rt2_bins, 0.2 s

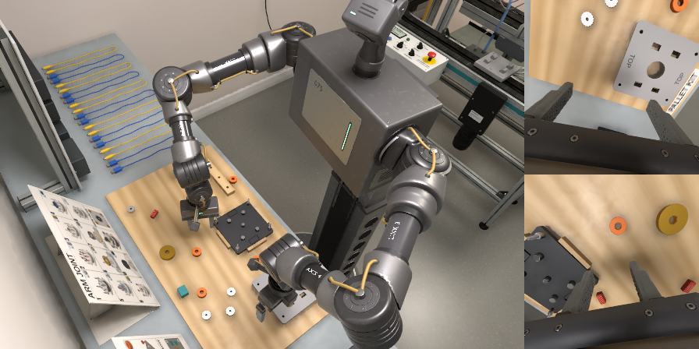R 474 -90 92, -1 0 -100, 94 -33 -1, 52. L 408 260 156, 0 0 -100, -97 -24 0, 110. Base. Camera 715 571 1250, -35 -51 -79, -87 49 7

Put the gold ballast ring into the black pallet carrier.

0 167 130 128 127 127 128 110 128 128 128 128 128 128 0 128 128 128
